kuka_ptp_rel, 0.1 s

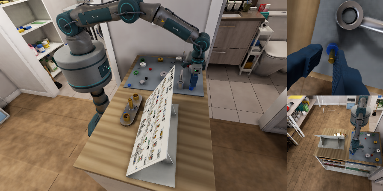R joints 5 74 44 0 62 -5, 782 -63 61, 0 0 -100, -1 100 0, 24. Torso joints 305. Base. Camera 694 -761 615, -23 68 -70, 97 24 -8

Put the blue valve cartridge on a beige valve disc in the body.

PTP_REL {A1 0.03, A2 0.05, A3 -0.02, A4 0.00, A5 -0.03, A6 -0.03}
